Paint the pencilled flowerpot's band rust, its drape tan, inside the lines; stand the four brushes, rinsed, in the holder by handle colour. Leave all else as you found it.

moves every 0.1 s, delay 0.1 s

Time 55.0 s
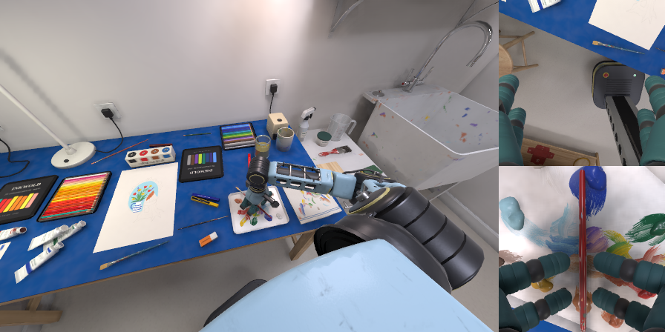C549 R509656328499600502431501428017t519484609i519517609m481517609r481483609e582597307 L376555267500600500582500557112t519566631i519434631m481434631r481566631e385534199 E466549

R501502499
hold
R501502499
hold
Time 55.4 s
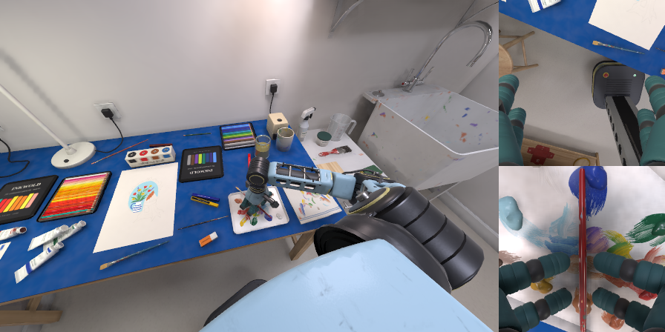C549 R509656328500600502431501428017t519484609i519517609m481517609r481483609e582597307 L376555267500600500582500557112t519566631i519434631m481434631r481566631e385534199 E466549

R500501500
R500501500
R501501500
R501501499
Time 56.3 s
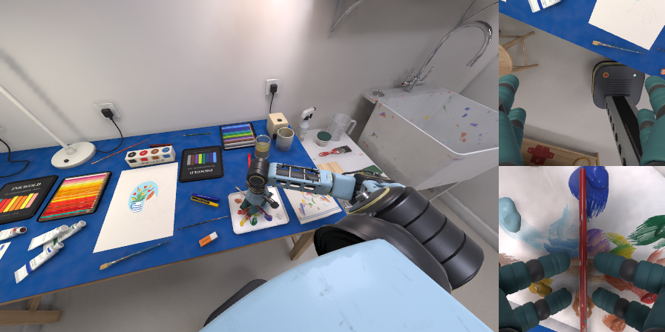C549 R509657328500600502431501428015t519485609i519516609m481516609r481484609e582597307 L376555267500600500582500557112t519566631i519434631m481434631r481566631e385534199 E466549

Rt500505500i500495500m500495500
Rt500505500i500495500m500495500r500505500
Rt500505500i500496500m500495500r500505500
Rt500505500i500495500m500495500
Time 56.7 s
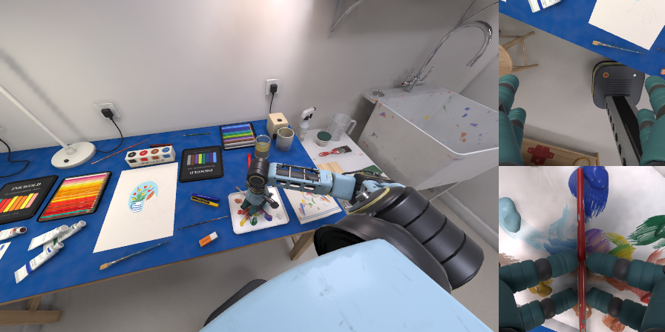C549 R509657328499600502431501428003t519491609i519510609m481510609r481490609e582597307 L376555267500600500582500557112t519566631i519434631m481434631r481566631e385534199 E466549

Rt500499500i500495501m500500499r500499500
R500501500t500501499i500499499m500497498r500502499
Rt500503497i500498497m500495496r500504497
hold
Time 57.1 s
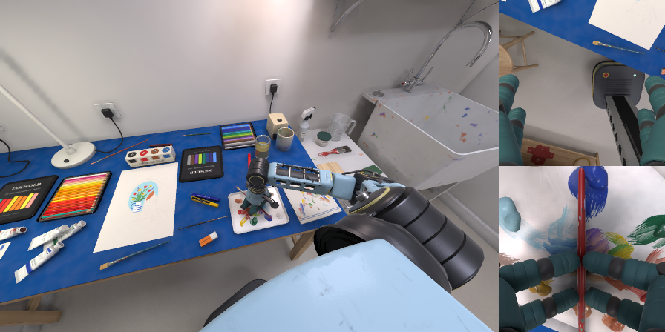C549 R509657328500600502431501428001t519492609i519509609m481509609r481490609e582597307 L376555267500600500582500557112t519566631i519434631m481434631r481566631e385534199 E466549

Rm500496497
R501501499t500502499
Ri500498499
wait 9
R501499499
R501497499
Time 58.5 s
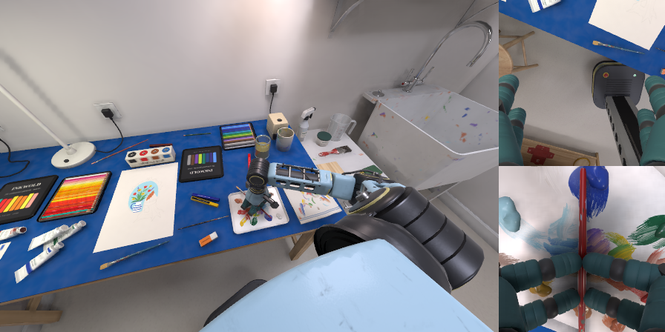C549 R509657328499600502431501428000t519492608i519508607m481509609r481491608e582597307 L376555267500600500582500557112t519566631i519434631m481434631r481566631e385534199 E466549

R500495499
R500493499i500499501
R500493499i500498499m500497499r500503498
R501494499t500501499r500503499
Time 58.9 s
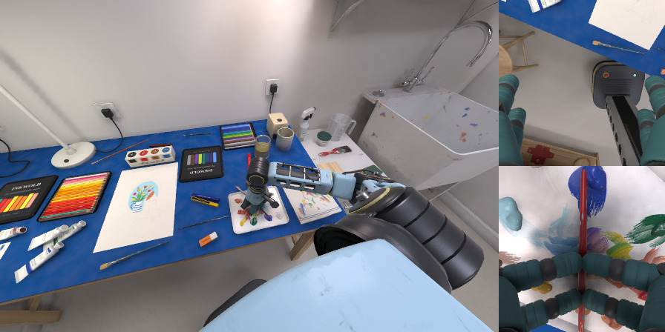C549 R509656328499600502431501428000t519494608i519507608m481507607r481493607e582597308 L376555267500600500582500557112t519566631i519434631m481434631r481566631e385534199 E466549

hold
hold
Rt500501500
hold
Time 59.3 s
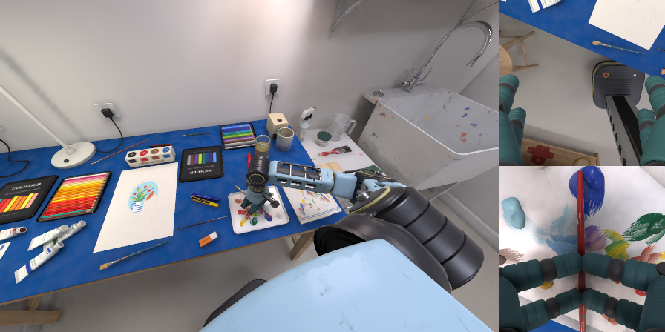C549 R509654328499600502431501428000t519494607i519507607m481507608r481493608e583597308 L376555267500600500582500557112t519566631i519434631m481434631r481566631e385534199 E466549

hold
hold
hold
hold
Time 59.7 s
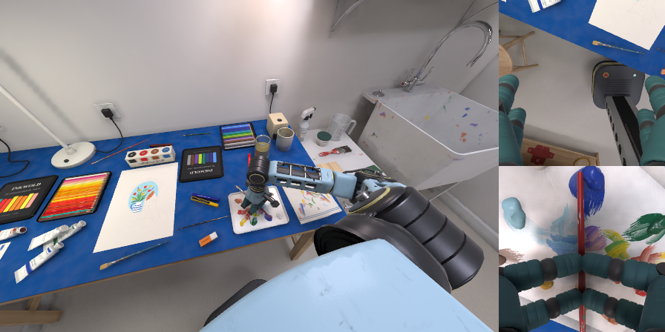C549 R509654328500600502431501428000t519494608i519507607m481507608r481493608e583597308 L376555267500600500582500557112t519566631i519434631m481434631r481566631e385534199 E466549

hold
hold
hold
hold
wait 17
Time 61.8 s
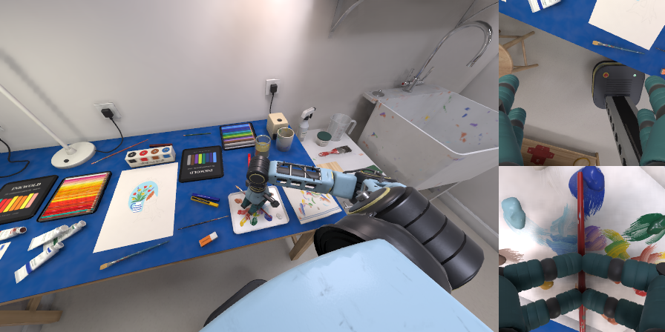C549 R509654328500600502431501428000t519494608i519507607m481507608r481493608e583597308 L376555267500600500582500557112t519566631i519434631m481434631r481566631e385534199 E466549

hold
hold
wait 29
R500498500499500499500
R500496500497500497500
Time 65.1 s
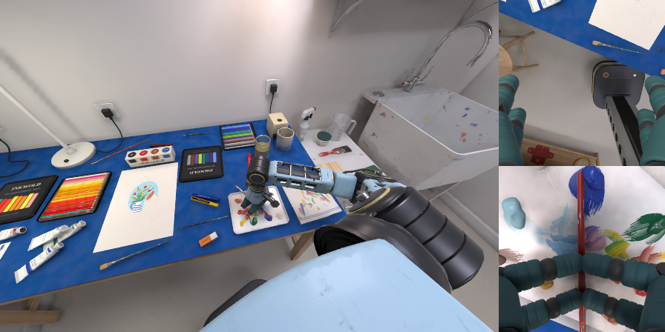C549 R509654328500600502431501428000t519494608i519507607m481507608r481493608e583597308 L376555267500600500582500557112t519566631i519434631m481434631r481566631e385534199 E466549

R499494500496500496500
R499494501496500495500
R499494501496500496500t500502499i500498499m500497498
R498494501496500496500
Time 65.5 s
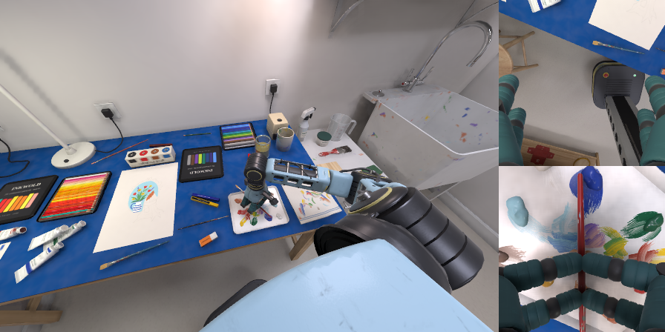C549 R509653328504600497431501428000t519494608i519507607m481507608r481493608e579598309 L376555267500600500582500557112t519566631i519434631m481434631r481566631e385534199 E466549

R498496502497500497500
R497498503
R494500505
R491500506
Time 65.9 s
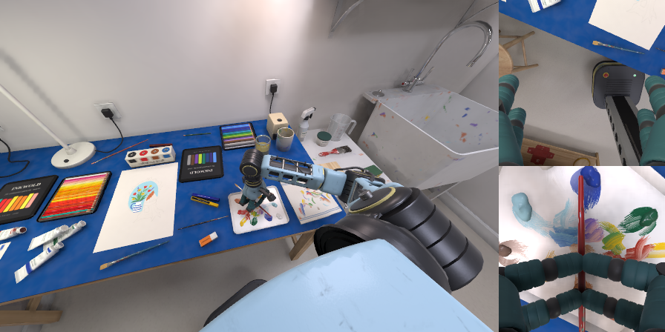C549 R508652329507600494431501428000t519495608i519507607m481506608r481493608e576599310 L376555267500600500582500557112t519566631i519434631m481434631r481566631e385534199 E466549

R487499508
R484499510
R480498513
R477499514
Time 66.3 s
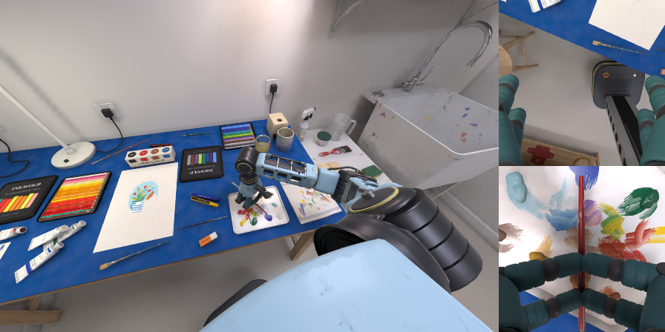C549 R503652332508600494431501428000t519495608i519507607m481506608r481493608e570600312 L376555267500600500582500557112t519566631i519434631m481434631r481566631e385534199 E466549

R475499516
R475499517
R474499518
R474500518
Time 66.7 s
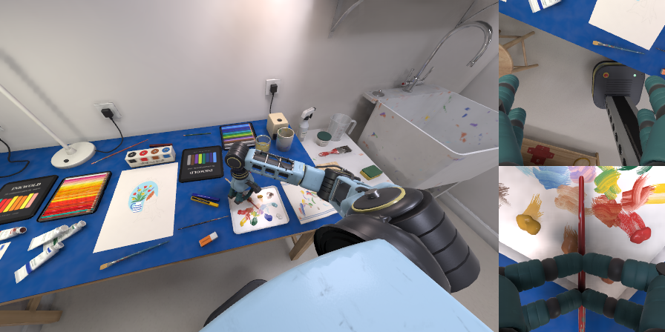C549 R495652338508599493431501428000t519495608i519507607m481506608r481493608e560601315 L376555267500600500582500557112t519566631i519434631m481434631r481566631e386534199 E466549

R475500517
R477500516
R479499514
R481498513
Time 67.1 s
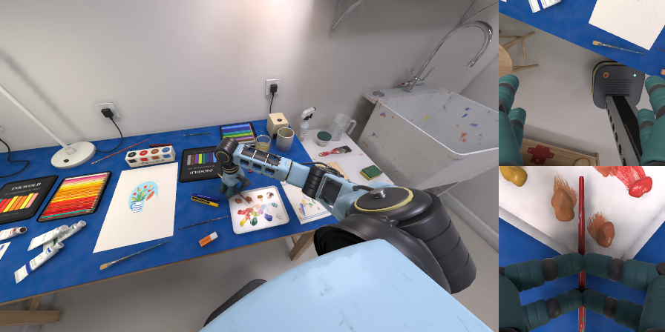C549 R486652344508599493431501428000t519495608i519507607m481506608r481493608e551600317 L376555267500600500582500557112t519566631i519434631m481434631r481566631e386534198 E466549

R484499511
R487500509
R491501506
R493501505
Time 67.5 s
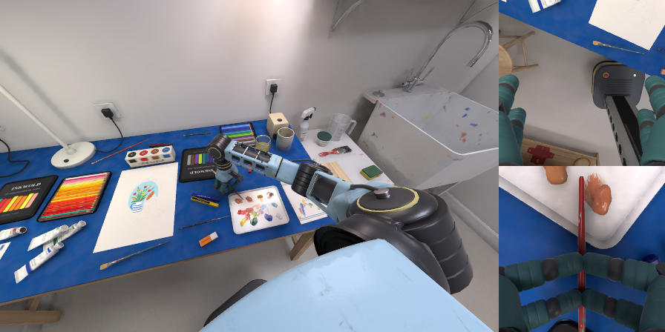C549 R481652347508599494431501428000t519495608i519507607m481506608r481493608e545599318 L376555267500600500582500557112t519566631i519434631m481434631r481566631e386534198 E466549

R497502503
R499503501
R500504500
R500504500
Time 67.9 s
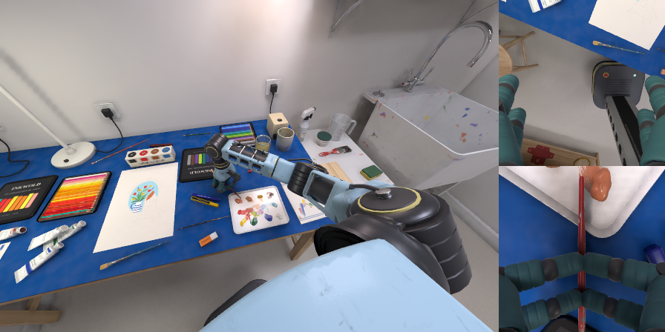C549 R479653348507600494431501428000t519495608i519507607m481506608r481493608e543599318 L376555267500600500582500557112t519566631i519434631m481434631r481566631e386534198 E466549

R500504500
R500503500
R500502500
Rr500502499
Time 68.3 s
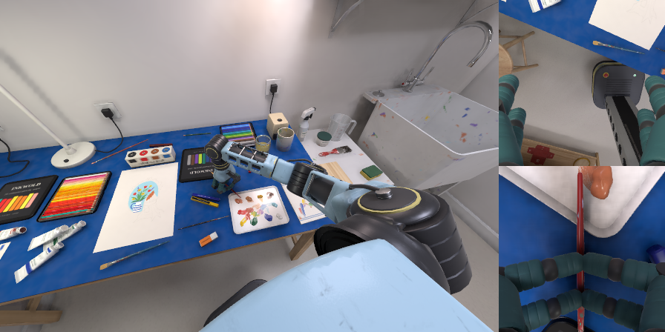C549 R479654349507600494431501428000t519495608i519507607m481506607r481494607e543599317 L376555267501600500582500557112t519566631i519434631m481434631r481566631e386534198 E466549

hold
Rm500498499
hold
hold
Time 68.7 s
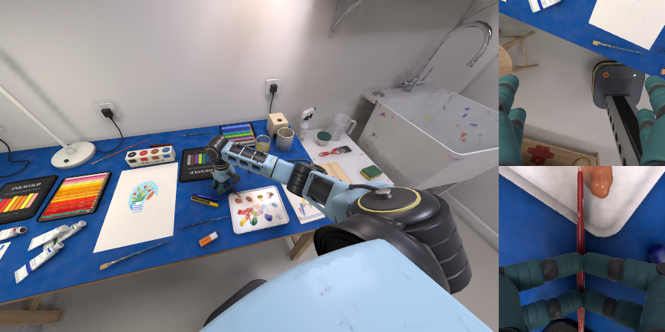C549 R479654349507600494431501428000t519495608i519507607m481506607r481494607e543599318 L376555267501600500582500557112t519566631i519434631m481434631r481566631e386534199 E466549

hold
hold
hold
R501498499t500501500i500498500
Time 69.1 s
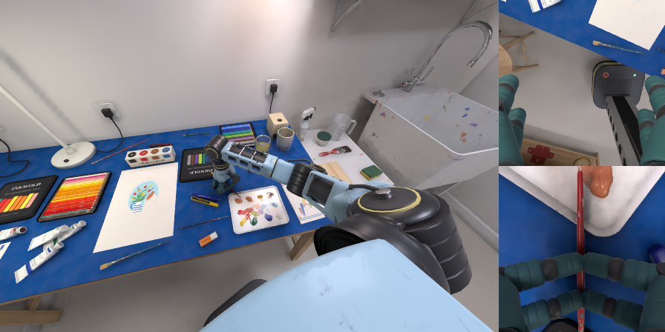C549 R479654349507600494431501428000t519495608i519507607m481506607r481494607e543599317 L376555267501600500582500557112t519566631i519434631m481434631r481566631e386534199 E466549

R501495499501500501500t500495501i500504501m500504501r500496501
R501491500502500502500t500490501i500512502m500513502r500488502
R501486501503500503500t500487500i500515501m500516501r500484501
R500482501504500504500t500487501i500513501m500514501r500487501
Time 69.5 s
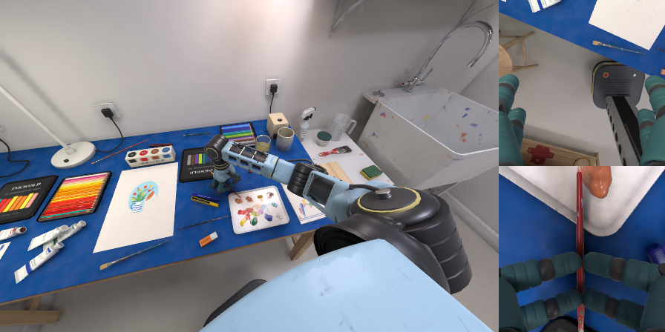C549 R479652349506600496431501428009t519488609i519513609m481512609r481488609e544599318 L376555267501600500582500557112t519566631i519434631m481434631r481566631e386534198 E466549

R498480501504500505500t500491500m500508500
R498482501504500504500i500503500
R499486501503500504500
R500491501r500499500
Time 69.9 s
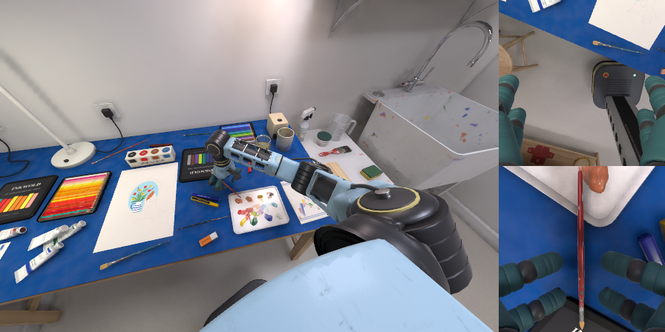C549 R478646349501600500431501428030t519477609i519523609m481523609r481478609e547598318 L376555267501600500582500557112t519566631i519434631m481434631r481566631e386534198 E466549

hold
hold
hold
hold
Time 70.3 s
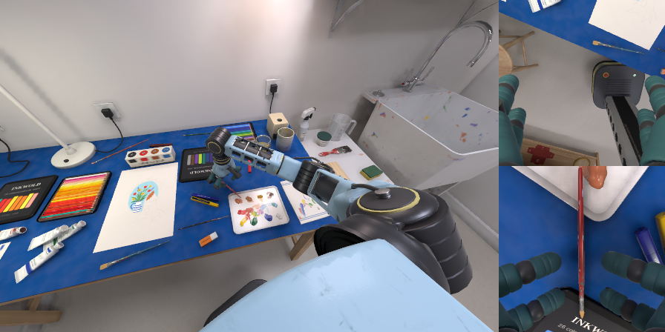C549 R478645350499600501431500428030t519477609i519523609m481523609r481477609e547598318 L376555267501600500582500557112t519566631i519434631m481434631r481566631e386534198 E466549

Rt500498503i500502503m500502503r500498503
Rt500489513i500511513m500511513r500489513
Rt500476521i500527521m500526521r500474521
Rt500464518i500535519m500534519r500466519
Rt500470509i500531510m500531510r500469510
Ri500517503m500518503r500482503
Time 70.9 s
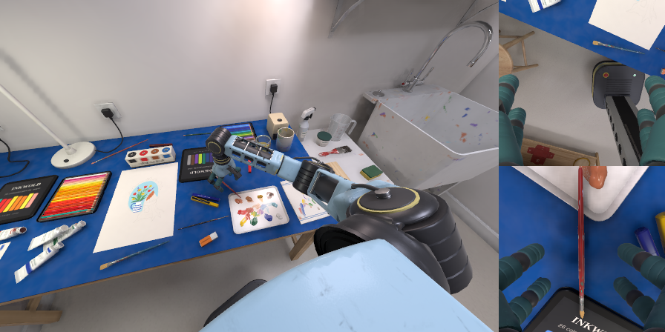C549 R478645350499600501431500428090t519446631i519551631m481551631r481449631e547598318 L376555267501600500582500557112t519566631i519434631m481434631r481566631e386534198 E466549

Rt500493500i500510500m500510500r500490500
hold
Rt500499500
Rt500512500i500489500m500489500r500511500
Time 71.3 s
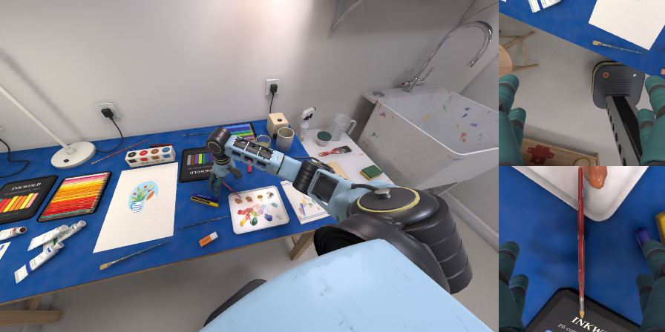C549 R478645350499600501431501428112t519434631i519566632m481566631r481435631e547598318 L376555267501600500582500557112t519566631i519434631m481434631r481566631e386534198 E466549

hold
Rt500510499i500490499m500490499r500510499
Rt500510499i500491499m500491499r500509499
R501500500t500511499i500490499m500490499r500510499
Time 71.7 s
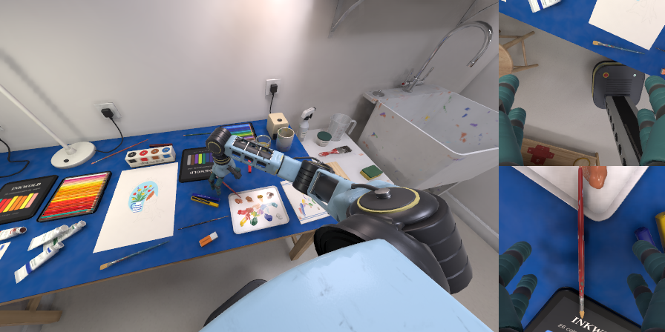C549 R478645350499600501431500428089t519448631i519553631m481553631r481447631e547598318 L376555267501600500582500557112t519566631i519434631m481434631r481566631e386534198 E466549

R500502500t500512500i500489500m500489500r500511500
R500504500t500512500i500489500m500488500r500512500
R500506500t500513500i500488500m500488500r500512500
R501509500t500512500i500489500m500488500r500512500
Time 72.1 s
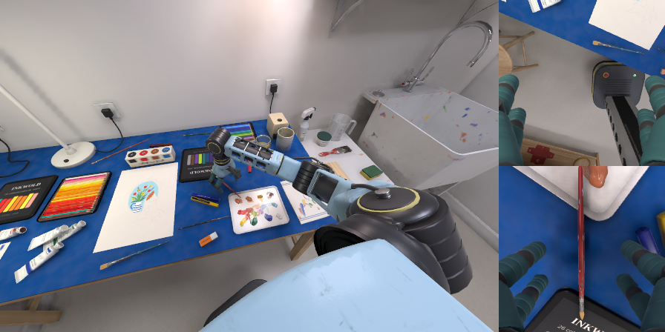C549 R478646350500600501431501428061t519464631i519540631m481540631r481460631e547598318 L376555267501600500582500557112t519566631i519434631m481434631r481566631e386534198 E466549

R501511500t500512500i500488500m500488500r500512500
R501511500t500512500i500488500m500488500r500512500
R501510500t500512500i500488500m500488500r500512500
R501508500t500505500i500487500m500488500r500512500
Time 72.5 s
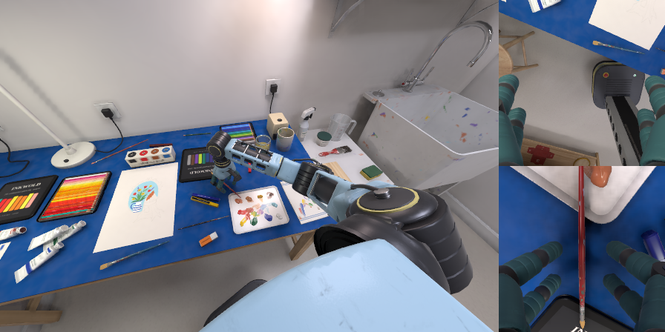C549 R478650350500600501431500428032t519479631i519527631m481526631r481474631e547599318 L376555267500600500582500557112t519566631i519434631m481434631r481566631e386534198 E466549

R501506499t500505500i500489500m500493500r500506500
R501503499i500494500m500495500r500506500
Rt500503499i500497499m500497499r500504499
Rt500506498i500493497m500491497r500509497
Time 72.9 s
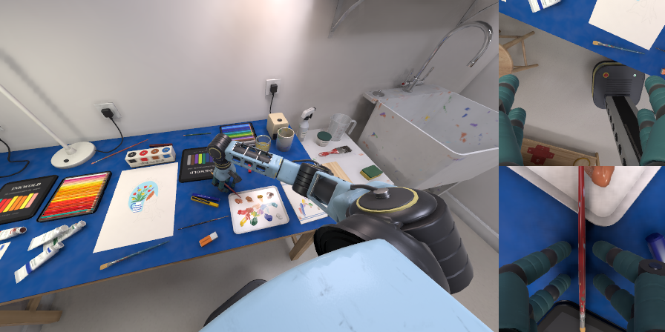C549 R478652350500600501431500428018t519483631i519517631m481518631r481482631e547600317 L376555267501600500582500557112t519566631i519434631m481434631r481566631e386534198 E466549

Rt500501500i500497499m500497499r500503499
Rt500503499i500493498m500494498r500506498
Rt500498501i500502501m500502501r500498501
Rt500503501i500498502m500499502r500502502
Ri500499502m500499502r500501502
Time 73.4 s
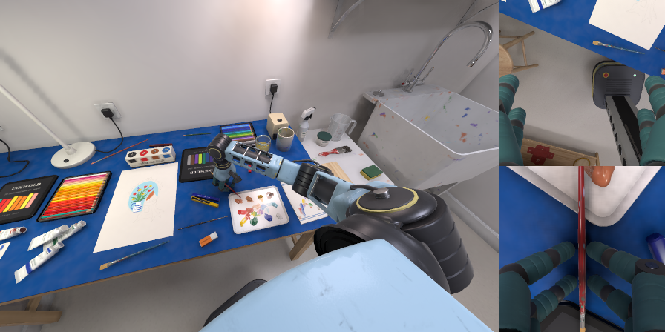C549 R478652350499600501431500428011t519486631i519513630m481514630r481486630e547600317 L376555267501600500582500557112t519566631i519434631m481434631r481566631e386534198 E466549

Rt500504501i500497501m500497501r500503501
Rt500505500i500495500m500495500r500505500
Rt500505500i500494500m500495500r500506500
Rt500501500i500499500m500495500r500506500
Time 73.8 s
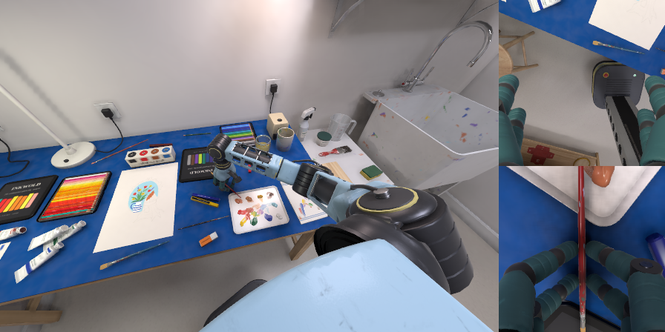C549 R478652350499600501431501428004t519490632i519510632m481511632r481490632e547600317 L376555267501600500582500557112t519566631i519434631m481434631r481566631e386534198 E466549

Rt500504498i500494497m500495498r500505498
Rt500505497i500492496m500493496r500507496
hold
hold
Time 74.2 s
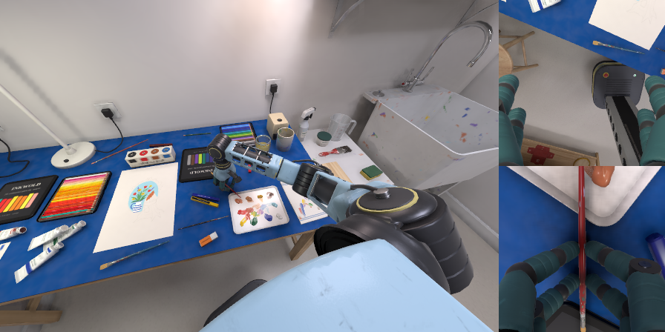C549 R478652350499600501431501428003t519491631i519510631m481510631r481491631e547600317 L376555267501600500582500557112t519566631i519434631m481434631r481566631e386534198 E466549

Rr500506497
hold
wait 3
R501497500
R501496500
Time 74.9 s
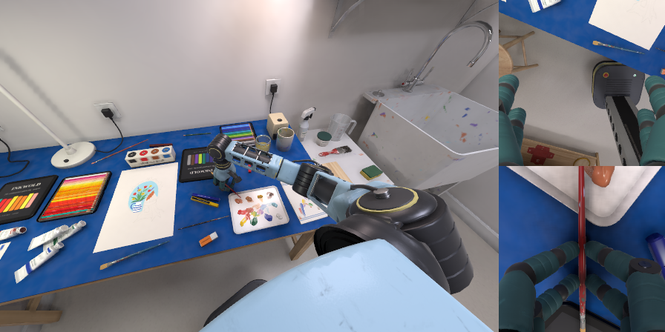C549 R478651350500600501431500428003t519491631i519510631m481510631r481491631e547600317 L376555267501600500582500557112t519566631i519434631m481434631r481566631e386534198 E466549

R501495500
R500495500
hold
R500497500
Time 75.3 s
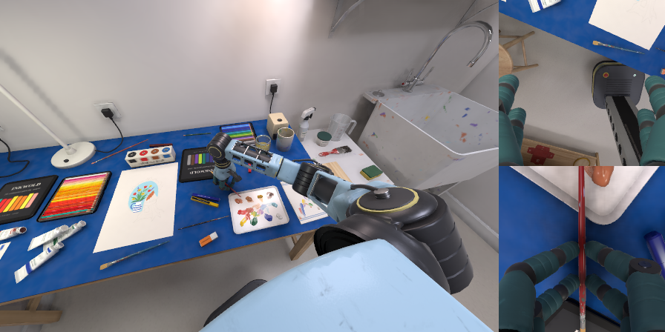C549 R478650350500600501431501428003t519491631i519510631m481510631r481491631e547599318 L376555267501600500582500557112t519566631i519434631m481434631r481566631e386534198 E466549

hold
hold
R501499499
hold
hold
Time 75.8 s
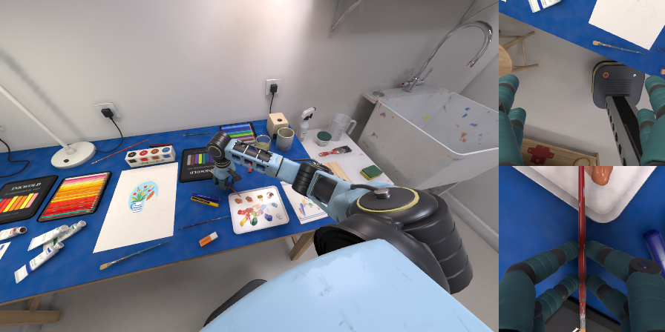C549 R478650350499600501431501428003t519491631i519510631m481510631r481491631e547599318 L376555267501600500582500557112t519566631i519434631m481434631r481566631e386534198 E466549

hold
hold
hold
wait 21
Rt500504499i500492496m500494498
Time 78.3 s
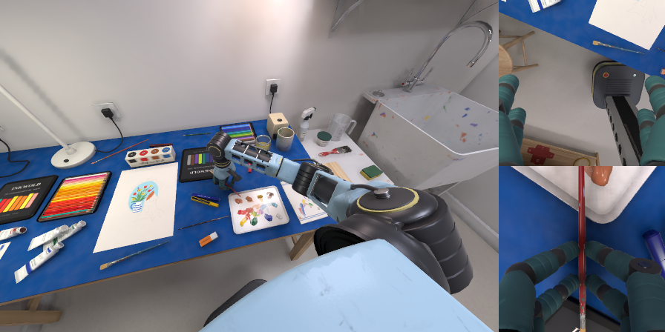C549 R478650350500600501431501428003t519491631i519510631m481510631r481491631e547599318 L376555267501600500582500557112t519566631i519434631m481434631r481566631e386534198 E466549

hold
hold
hold
hold
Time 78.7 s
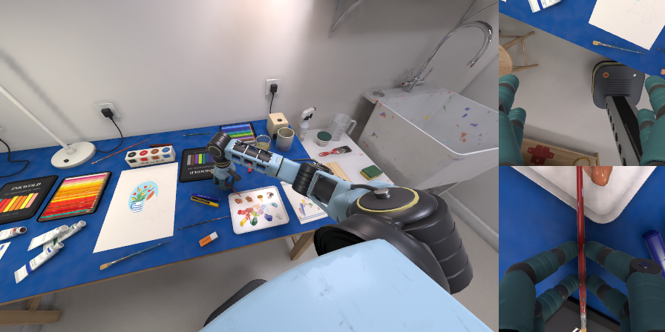C549 R478650350500600501431501428003t519490631i519509631m481510631r481491631e547599318 L376555267501600500582500557112t519566631i519434631m481434631r481566631e386534198 E466549

hold
hold
hold
hold
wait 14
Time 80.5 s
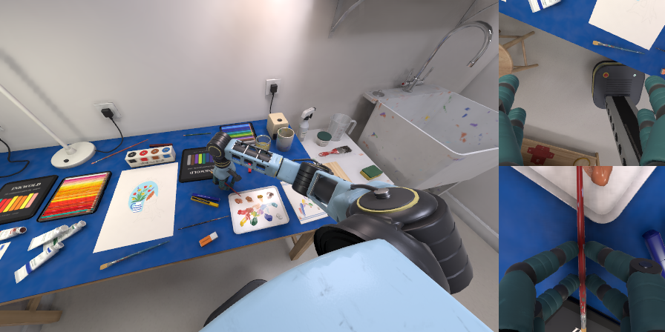C549 R478650350500600501431501428003t519490631i519509631m481510631r481491631e547599318 L376555267501600500582500557112t519566631i519434631m481434631r481566631e386534198 E466549

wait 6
Rt500505498i500493498
hold
hold
hold
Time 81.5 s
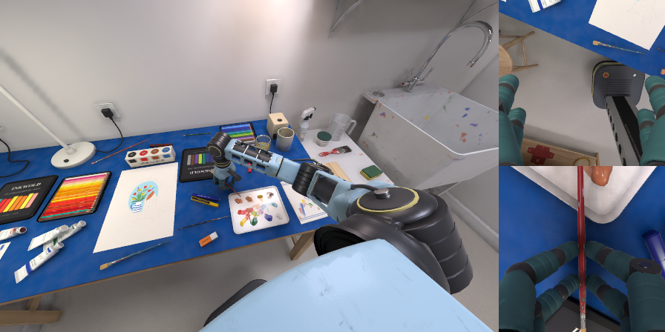C549 R478650350500600501431501428003t519491631i519510631m481510631r481491631e547599318 L376555267501600500582500557112t519566631i519434631m481434631r481566631e386534198 E466549

hold
hold
hold
hold
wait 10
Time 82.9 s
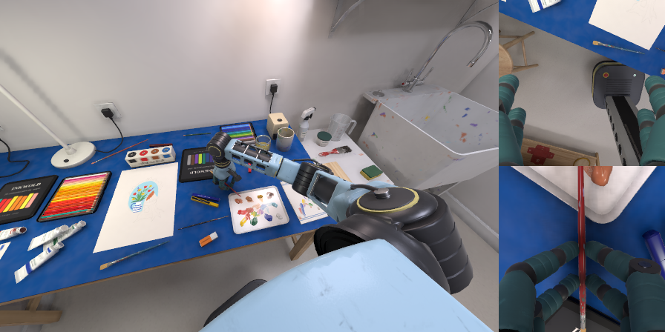C549 R478650350500600501431501428003t519491631i519510631m481510631r481491631e547599318 L376555267501600500582500557112t519566631i519434631m481434631r481566631e386534198 E466549

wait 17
Ri500492496
hold
hold
hold
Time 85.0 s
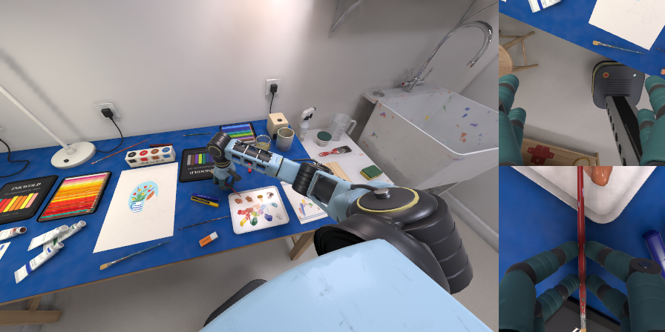C549 R478650350500600501431501428003t519491631i519509631m481510631r481491631e547599318 L376555267501600500582500557112t519566631i519434631m481434631r481566631e386534198 E466549

hold
hold
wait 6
Rt500508497i500488495m500490496r500510496
Rt500510496i500485493m500486494r500513494
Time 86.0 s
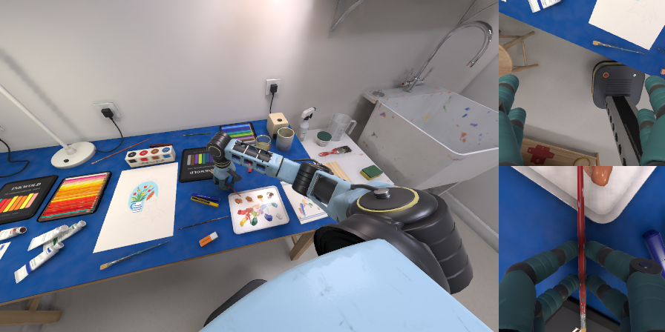C549 R478650350500600501431501428003t519491631i519509631m481510631r481491631e547599318 L376555267501600500582500557112t519566631i519434631m481434631r481566631e386534198 E466549

Rr500514494
Ri500484493
hold
hold
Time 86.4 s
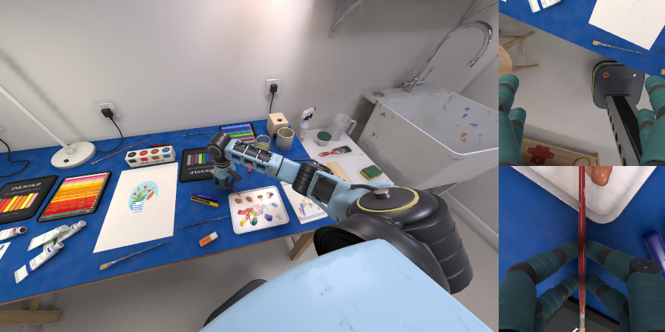C549 R478650350500600501431501428002t519491631i519509631m481510631r481491631e547599318 L376555267501600500582500557112t519566631i519434631m481434631r481566631e386534198 E466549

hold
hold
hold
hold
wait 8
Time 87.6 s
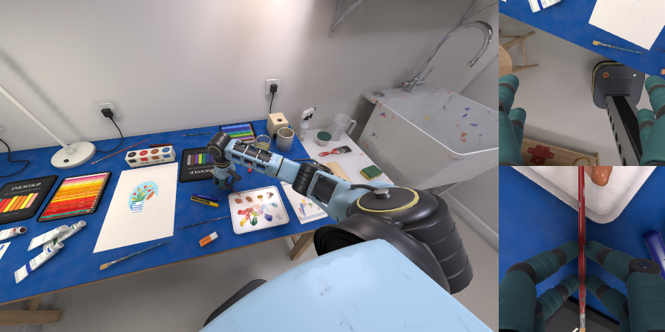C549 R478650350500600501431501428002t519491631i519509631m481510631r481491631e547599318 L376555267501600500582500557112t519566631i519434631m481434631r481566631e386534198 E466549

hold
hold
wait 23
R501496499
R502491499
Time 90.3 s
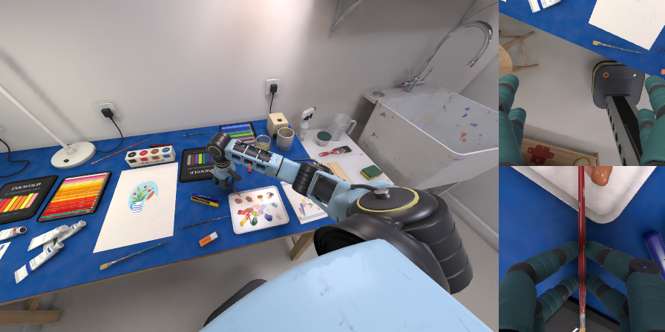C549 R478650350500600501431501428002t519491631i519509631m481510631r481491631e547599318 L376555267501600500582500557112t519566631i519434631m481434631r481566631e386534198 E466549

R502482498
R501476498
R500472499497503503500
R500473499493505505500
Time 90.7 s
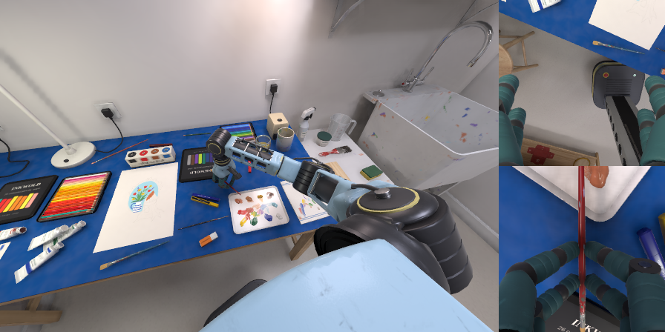C549 R478644350499600501431500428001t519491631i519509631m481510631r481491631e547598319 L376555266501600500582500557112t519566631i519434631m481434631r481566631e386534198 E466549

R500476498490508508500
R499480496488509510500
R498482493488510511500
R497483491488511511500
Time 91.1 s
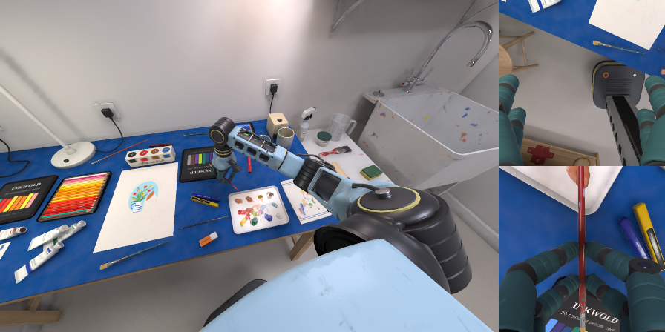C549 R477636349490599491425486435001t519491631i519509631m481510631r481491631e549598319 L376555267501600500582500557112t519566631i519434631m481434631r481566631e386534198 E466549

R497484489488511511500
R497486488487511511500
R497488488487510511500
R497489489487510511500
